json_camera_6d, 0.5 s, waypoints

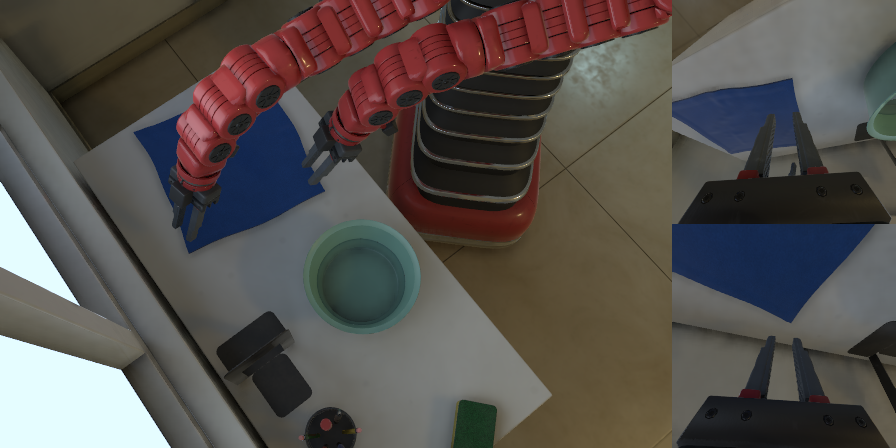R -269 7 1146, -31 61 73, 74 63 -21, 25. L -45 -98 1179, -44 42 79, 34 89 -29, 25. Camera 1169, 0 -31 -95
{"right": {"position": [-0.269, 0.007, 1.146], "rotation": [0.591, -0.479, 0.649, 0.744, 0.635, -0.209], "gripper": 0.025}, "left": {"position": [-0.045, -0.098, 1.179], "rotation": [0.829, -0.145, 0.540, 0.344, 0.893, -0.288], "gripper": 0.025}}

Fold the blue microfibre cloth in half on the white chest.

{"right": {"position": [-0.266, 0.022, 1.196], "rotation": [0.591, -0.479, 0.649, 0.744, 0.635, -0.208], "gripper": 0.025}, "left": {"position": [-0.044, -0.083, 1.228], "rotation": [0.831, -0.143, 0.538, 0.341, 0.895, -0.289], "gripper": 0.025}}
